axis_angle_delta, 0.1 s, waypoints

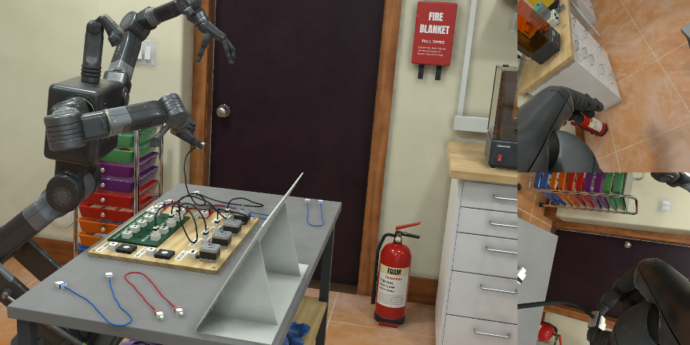R 426 -183 1044, 60 50 -62, -64 77 1, 6, tips 15 31 124, 17 59 126, 7 45 63, -11 43 56, -22 42 51. L 407 266 1261, 0 0 -100, -100 0 0, 96, tips 15 12 123, 21 -106 124, 4 -106 125, -13 -107 122, -28 -104 102. Base. Camera 773 -2236 1498, -7 97 -25, 99 9 5

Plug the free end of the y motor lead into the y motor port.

right position: -0.5 0.1 0.2; rotation: 0.14 -0.99 -0.04 0.2; gripper: 0.0; thumb: 0.3 1.9 -0.6; index: 0.2 -1.8 -0.7; middle: 0.0 0.0 0.0; ring: 0.1 0.0 0.1; little: 0.1 0.0 0.1
left position: -0.6 0.0 0.2
base: -3.9 0.8 -7.0
